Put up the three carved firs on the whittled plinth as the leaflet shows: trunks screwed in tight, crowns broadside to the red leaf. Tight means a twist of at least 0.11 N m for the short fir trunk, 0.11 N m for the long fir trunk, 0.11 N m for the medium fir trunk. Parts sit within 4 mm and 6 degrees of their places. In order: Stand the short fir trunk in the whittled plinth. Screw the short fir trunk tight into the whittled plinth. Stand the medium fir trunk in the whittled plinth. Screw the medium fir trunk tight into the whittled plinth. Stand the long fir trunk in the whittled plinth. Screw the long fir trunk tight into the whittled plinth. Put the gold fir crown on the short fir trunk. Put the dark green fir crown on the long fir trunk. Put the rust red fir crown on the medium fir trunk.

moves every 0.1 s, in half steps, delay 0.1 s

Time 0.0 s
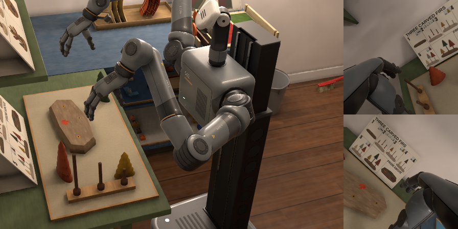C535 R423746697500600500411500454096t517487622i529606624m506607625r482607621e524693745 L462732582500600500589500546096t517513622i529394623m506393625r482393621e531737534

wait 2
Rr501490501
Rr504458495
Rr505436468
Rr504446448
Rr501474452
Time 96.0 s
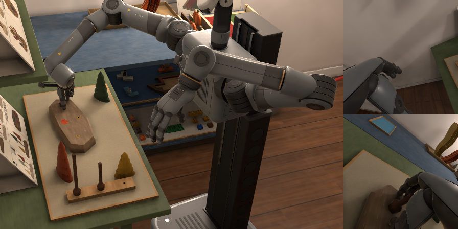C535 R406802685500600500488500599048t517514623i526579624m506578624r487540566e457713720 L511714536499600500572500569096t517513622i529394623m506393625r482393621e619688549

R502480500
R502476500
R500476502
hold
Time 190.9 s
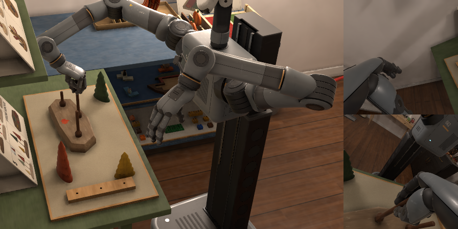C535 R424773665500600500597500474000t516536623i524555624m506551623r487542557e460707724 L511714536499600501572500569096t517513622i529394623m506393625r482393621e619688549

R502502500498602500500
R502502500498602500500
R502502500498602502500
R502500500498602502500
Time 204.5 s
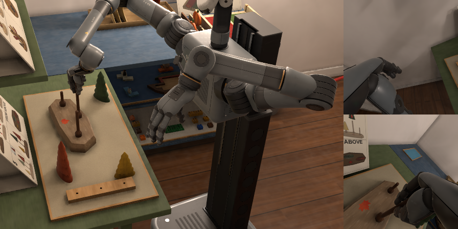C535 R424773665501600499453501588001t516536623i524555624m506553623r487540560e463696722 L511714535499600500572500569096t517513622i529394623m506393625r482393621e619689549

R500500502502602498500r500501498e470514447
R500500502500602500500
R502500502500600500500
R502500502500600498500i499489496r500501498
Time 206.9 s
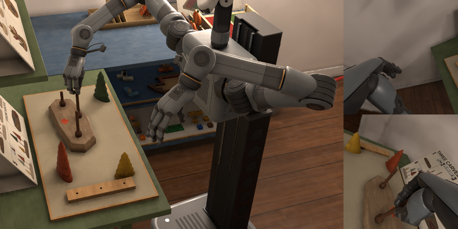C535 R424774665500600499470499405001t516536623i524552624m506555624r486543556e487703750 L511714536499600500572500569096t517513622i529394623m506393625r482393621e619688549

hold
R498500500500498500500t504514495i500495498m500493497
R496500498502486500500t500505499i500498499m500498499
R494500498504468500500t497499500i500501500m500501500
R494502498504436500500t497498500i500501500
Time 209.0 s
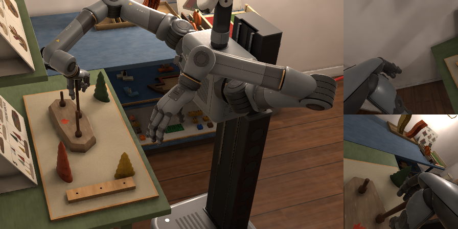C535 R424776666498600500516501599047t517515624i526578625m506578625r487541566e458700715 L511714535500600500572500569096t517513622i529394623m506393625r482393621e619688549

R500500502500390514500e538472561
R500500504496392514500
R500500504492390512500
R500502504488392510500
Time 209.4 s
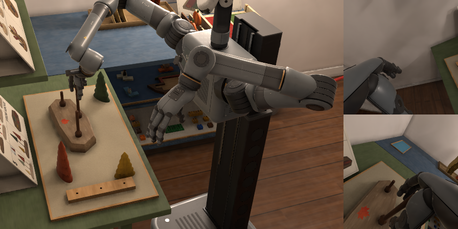C535 R424777666491599492438500578047t517515624i526578625m506578625r487541566e469697732 L511714535500600501572500569096t517513622i529394623m506393625r482393621e619689549

R498502504488398510500
R498500504492430506500
R500502502492464504500
R500522502482488505500
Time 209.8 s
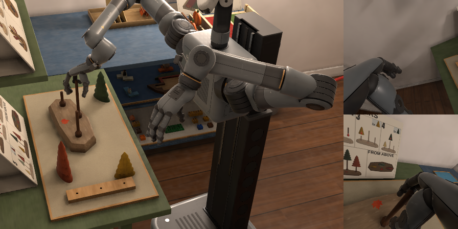C535 R423777666494598480404500527047t517515624i526578625m506578625r487541566e484700747 L511714536499600500572500569096t517513622i529394623m506393625r482393621e619689549

R500540506472498507500
R504552508478500503500
R504560508
R500560504
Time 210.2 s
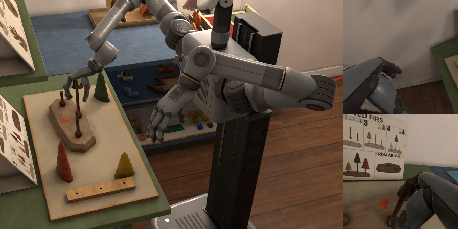C535 R424786667492594466403500523047t517515624i526578625m506578625r487541566e485702749 L511714536499600500572500569096t517513622i529394623m506393625r482393621e619689549

R498556498
R500548498e471502479
R502540500e475500481
R500528502
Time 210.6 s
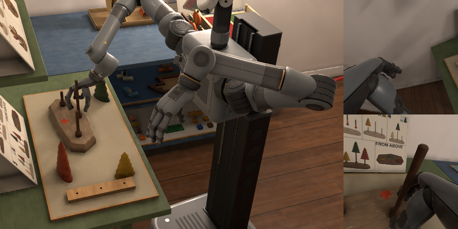C535 R423798667492594465403501523047t517515624i526578625m506578625r487541566e479703745 L511714535500600500572500569096t517513622i529394623m506393625r482393621e619689549

R502524502
R500516500
R500510500
hold
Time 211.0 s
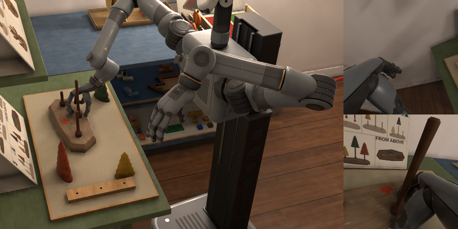C535 R423802667492594466403500523046t517515624i526578625m506577624r487541566e477703743 L511714536499600500572500569096t517513622i529394623m506393625r482393621e619689549

Rm500502501
hold
hold
R502508502498504498500t500504500i500497500m500498501
R504510502498508498500t500510500i499491500m500493501
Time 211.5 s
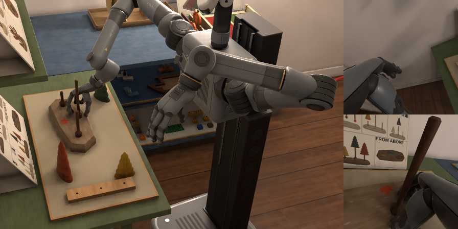C535 R423802667491593466403499524047t517515624i526578625m506577624r487541566e477704743 L512714536499600500572500569096t517513622i529394623m506393625r482393621e619689549

R504512502498508498500t500512500i499488500m500489501
R506512502500506496500t500512500i499487500m500488500
R508512500500508494500t500502500m500487500
R506512500500514496500t500498500i499494500m500488500
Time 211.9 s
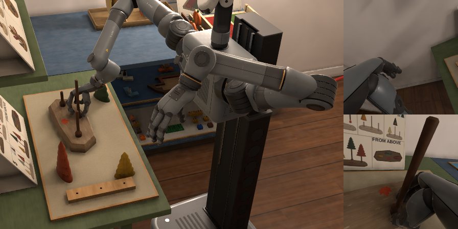C535 R423802667489593466404499529027t517524624i525565625m506570624r487541566e476704742 L512714536499600500572500569096t517513622i529394623m506393625r482393621e619689549

R504512502500524496500t500504499i500499499m500501500
R508512500498532496500t502517496i500494498m500497498r500500498
R510512502498534496500t503528491i499490496m500492496r500500497
R510512504500534496500t504530489i499488495m500487495
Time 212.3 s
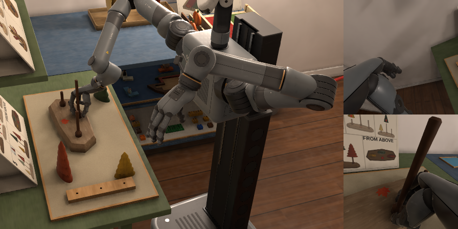C535 R424802666483593467411499546023t515526624i525562624m506569624r487541565e471704738 L512714535499600500572500569096t517513622i529394623m506393625r482393621e619689549

R508512506502536496500t506529490i499487495m500483494r500500497
R506510506500536496500i499483494m500491497r500500497
R502508506500534498500i498481493m500495499
R504508506502536498500t506526491r500500497
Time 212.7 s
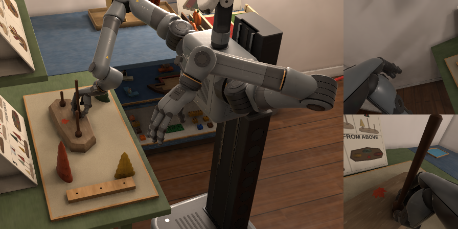C535 R425802666476593472425500566016t514530622i525564624m506562622r487541562e466706732 L512714535499600500572500569096t517513622i529394623m506393625r482393621e619689549

R504508504502536496500e473506463
R504508504500534498500e475506461
R504510504500536498500t508526491r500501497
R504510504502536498500
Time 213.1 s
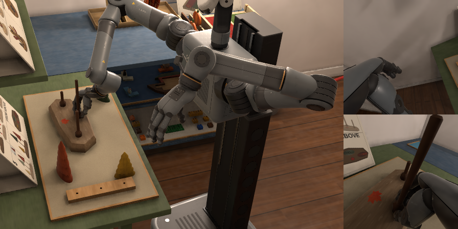C535 R425802666470593479443501583016t513530622i525563624m506562622r487541559e461707725 L512714535499600500572500569096t517513622i529394623m506393625r482393621e619688549

R504510504502536498500
R504510504502532498500
R504510506500522498500
R504510506t511526491i498480493r500501500
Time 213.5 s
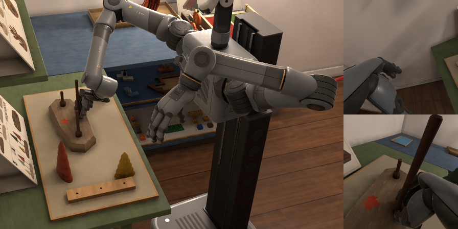C535 R425802666466593487464500593016t512531622i525564625m506562623r487542557e458709719 L512714535499600501572500569096t517513622i529394623m506393625r482393621e619688549

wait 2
Rt510520494i499484494m500497499
Rt503507499i500495499m500499500
Rt500499500i500501500m500501500
Rt500499500i500501500m500502500
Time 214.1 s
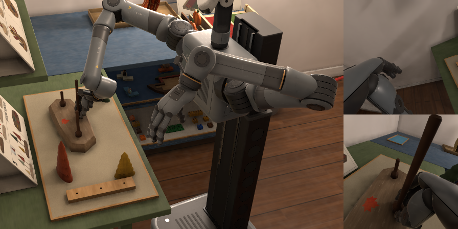C535 R425802666466593487465501594018t512529623i525565625m506562622r486543557e458709719 L512714535499600501572500569096t517513622i529394623m506393625r482393621e619688549

R502508504t500499500i500502500m500503501
Rt500498500i500502500m500505502
R500506504t501494500i501507499m500510502r500499501
Rt503487501i501511500m500518503r500499505
Rt505484500i501511499m500522503r500497507
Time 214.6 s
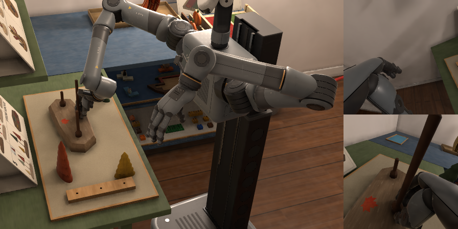C535 R425802666466593487466501594024t512526622i526569625m506563621r487542557e458709719 L512714535499600500572500569096t517513622i529394623m506393625r482393621e619688549

Rt505487501i501507500m500524504r500498507
Rt502496500m500523503r500499505
Rt501501501m500520503r500500503
R498508504500500498500m500517503
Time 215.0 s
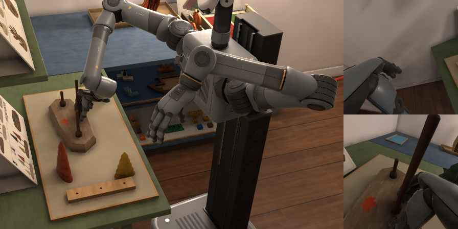C535 R426802666466593488466500594051t517512623i526579625m506580622r487540565e458709719 L512714535499600501572500569096t517513622i529394623m506393625r482393621e619688549

R498508504t500502500
R498504504
R498498504m500509503
R500488504m500505502
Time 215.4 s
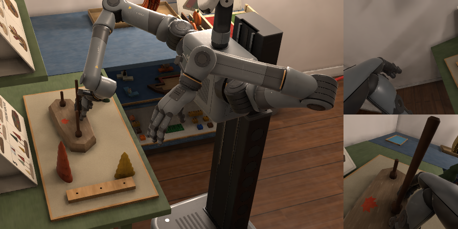C535 R425801666466593488466500594053t517515623i526579625m506590625r487540566e458709719 L512714535499600501572500569096t517513622i529394623m506393625r482393621e619688549

R500480502m500500501
R500476500m500490499
R502484500m500487499
Rm500488499
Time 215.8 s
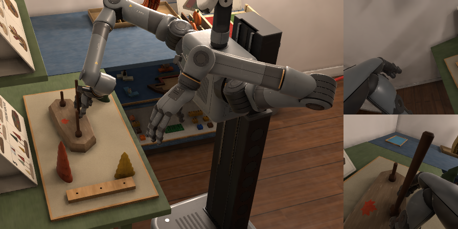C535 R425797667467594487466501594052t517515623i526579625m506588626r487540566e459707721 L511714536499600500572500569096t517513622i529394623m506393625r482393621e619688549

hold
hold
R498480500t500496500i500503500m500503499
R500460500t500491500i501509500m500509499
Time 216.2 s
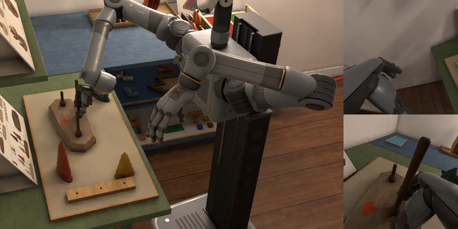C535 R425797667467594488466501594047t517515623i526579625m506579625r487540566e460706722 L511714536500600500572500569096t517513622i529394623m506393625r482393621e619688549

R502446500500498500500t500486500i501514500m500514500
R500438500t500485500i501515500m500515500
R498428500m500510500
R498418500
